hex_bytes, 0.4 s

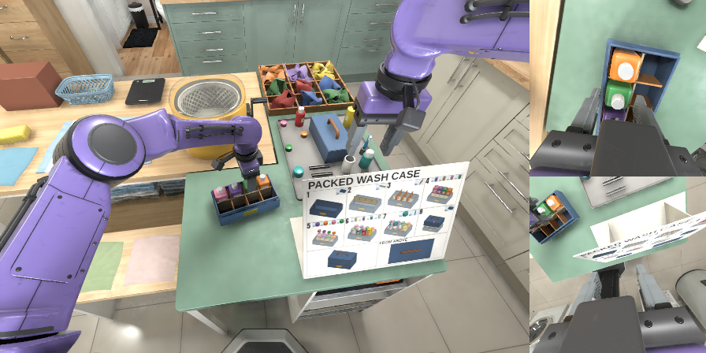R 198 324 325, 0 100 0, 100 0 0, 56. L -52 618 465, 0 100 0, 35 0 -94, 52. Base. Head 0 52. Camera 706, 0 79 62, 100 0 0

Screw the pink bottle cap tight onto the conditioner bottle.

80080080080080080066977485B4CC807803741717800800800800800
